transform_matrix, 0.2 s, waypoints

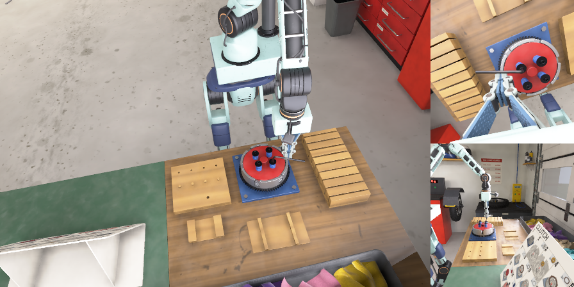R 486 60 136, 0 -1 -100, -10 -99 1, 0. Base. Camera 1024 -135 903, -63 -2 -77, 13 98 -13
matrix: 0.994 -0.105 0.002 0.486 -0.105 -0.994 -0.006 0.060 0.002 0.006 -1.000 0.136; gripper: 0.000
base: 0.000 0.000 0.000

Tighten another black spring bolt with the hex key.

matrix: 1.000 0.008 0.003 0.526 0.008 -1.000 0.003 0.031 0.003 -0.003 -1.000 0.136
